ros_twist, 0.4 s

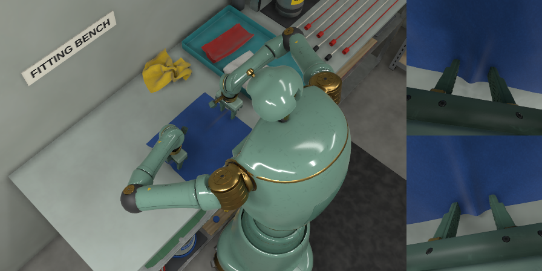R 444 -156 774, 0 0 -100, 100 1 0, 49. L 441 170 774, 0 0 -100, -100 0 0, 48. Base. Camera -160 648 2330, 34 -36 -87, -72 -69 1

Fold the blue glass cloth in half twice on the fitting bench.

right_twist: {linear: {x: 0.001, y: -0.001, z: 0.000}, angular: {x: 0.02, y: 0.01, z: 0.00}}
right_gripper: {position: 0.043}
left_twist: {linear: {x: 0.000, y: 0.002, z: -0.002}, angular: {x: -0.01, y: 0.00, z: 0.00}}
left_gripper: {position: 0.043}
cmd_vel: {linear: {x: 0.000, y: 0.000}, angular: {z: 0.000}}
